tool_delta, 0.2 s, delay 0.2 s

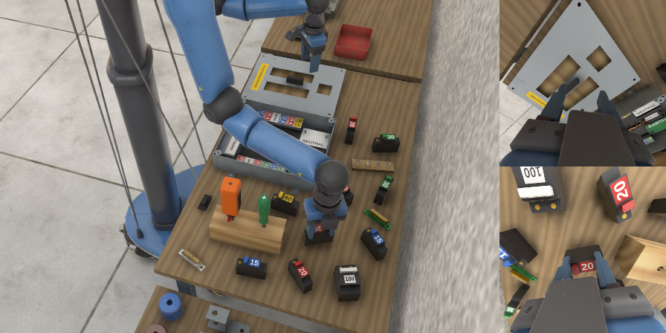R 181 1029 627, 0 100 0, -98 0 -17, 43. L 199 979 1243, 0 100 0, 33 0 -95, 60. Base. Camera 1102, 0 78 63, 100 0 0

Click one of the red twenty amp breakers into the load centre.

R455507435500500480490 L500499500 B500500500
